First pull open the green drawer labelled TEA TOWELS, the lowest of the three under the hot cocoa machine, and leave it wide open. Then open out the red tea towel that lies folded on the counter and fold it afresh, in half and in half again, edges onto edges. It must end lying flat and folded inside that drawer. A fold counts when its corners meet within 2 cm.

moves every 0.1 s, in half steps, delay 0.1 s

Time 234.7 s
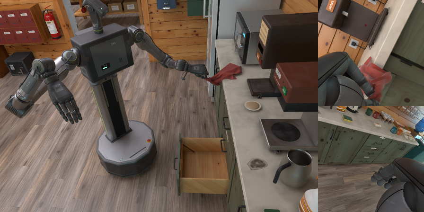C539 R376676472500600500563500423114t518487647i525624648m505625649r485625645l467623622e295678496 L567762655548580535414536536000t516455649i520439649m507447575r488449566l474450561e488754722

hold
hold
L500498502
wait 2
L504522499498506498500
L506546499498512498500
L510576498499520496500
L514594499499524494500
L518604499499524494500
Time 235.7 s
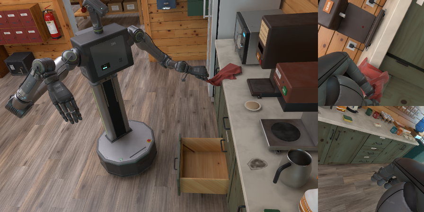C539 R376676471500600500563500423114t518487647i525624648m505625649r485625645l467623622e295678496 L568770654551580532417537541000t516455649i520439649m507447575r488449566l474450561e483756725

L524608497497524493500
L532608496497520493500
L540606496497516493500
L548602497497512494500
L552594496497508494500
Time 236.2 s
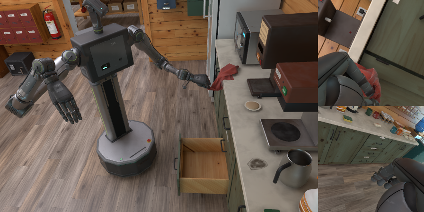C539 R376676472500600500563500423114t518487647i525624648m505625649r485625645l467623622e295678496 L575790653558578524424541551000t516455649i520439649m507447575r488449566l474450561e475759725

L548580497497506494500
L538564497
L524540499497502496500
hold
hold
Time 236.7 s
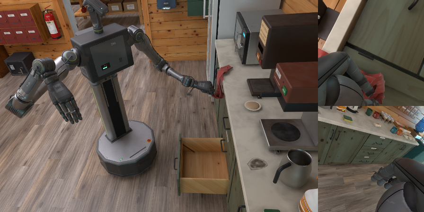C539 R376676471500600500563500423114t518487647i525624648m505625649r485625645l467623622e295678496 L583803652561577521427544553000t516455649i520439649m507447575r488449566l474450561e476761720

hold
hold
hold
hold
hold
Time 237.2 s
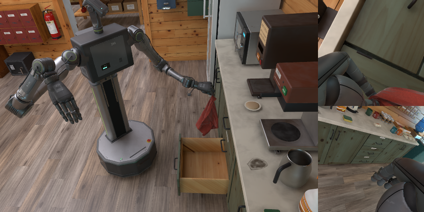C539 R376676472500600500563500423114t518487647i525624648m505625649r485625645l467623622e295678496 L583804652561576520427544553000t516455649i520439649m507447575r488449566l474450561e476761720

hold
hold
hold
hold
hold
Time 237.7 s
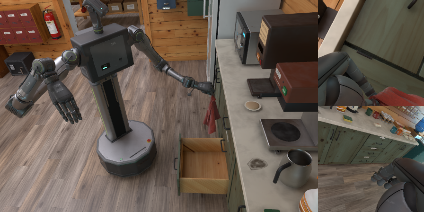C539 R376676472500600500563500423114t518487647i525624648m505625649r485625645l467623622e295678496 L583804652561576520427544553000t516455649i520439649m507447575r488449566l474450561e476761720

hold
hold
hold
hold
hold
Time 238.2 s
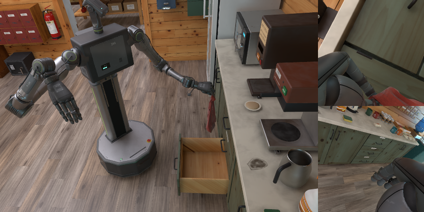C539 R376676472500600500563500423114t518487647i525624648m505625649r485625645l467623622e295678496 L583804652561576520427544553000t516455649i520439649m507447575r488449566l474450561e476761720

hold
hold
hold
hold
hold
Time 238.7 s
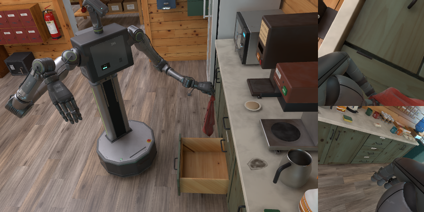C539 R376676472500600500563500423114t518487647i525624648m505625649r485625645l467623622e295678496 L583804652561576520427544553000t516455649i520439649m507447575r488449566l474450561e476761720

hold
hold
hold
hold
hold
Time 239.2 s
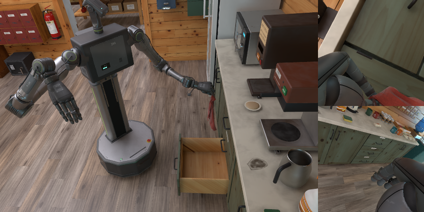C539 R376676472500600500563500423114t518487647i525624648m505625649r485625645l467623622e295678496 L583804652561576520427544553000t516455649i520439649m507447575r488449566l474450561e476761720

hold
hold
hold
hold
hold
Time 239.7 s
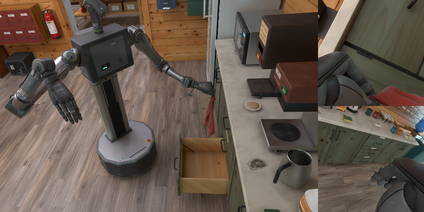C539 R376676472500600500563500423114t518487647i525624648m505625649r485625645l467623622e295678496 L583804652561576520427544553000t516455649i520439649m507447575r488449566l474450561e476761720

hold
hold
hold
hold
hold
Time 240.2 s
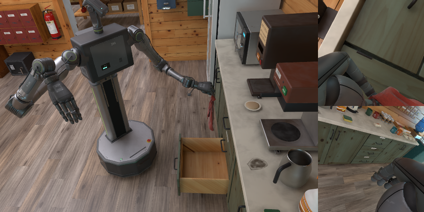C539 R376676472500600500563500423114t518487647i525624648m505625649r485625645l467623622e295678496 L583804652561576520427544553000t516455649i520439649m507447575r488449566l474450561e476761720

hold
hold
hold
hold
hold
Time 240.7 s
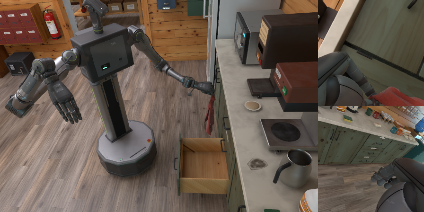C539 R376676472500600500563500423114t518487647i525624648m505625649r485625645l467623622e295678496 L583804652561576520427544553000t516455649i520439649m507447575r488449566l474450561e476761720

hold
hold
hold
hold
hold
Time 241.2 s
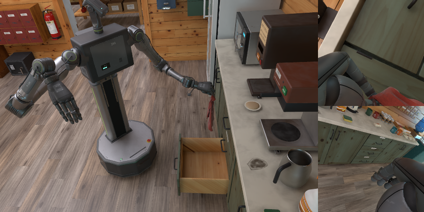C539 R376676472500600500563500423114t518487647i525624648m505625649r485625645l467623622e295678496 L583804652561576520427544553000t516455649i520439649m507447575r488449566l474450561e476761720

hold
hold
hold
hold
hold
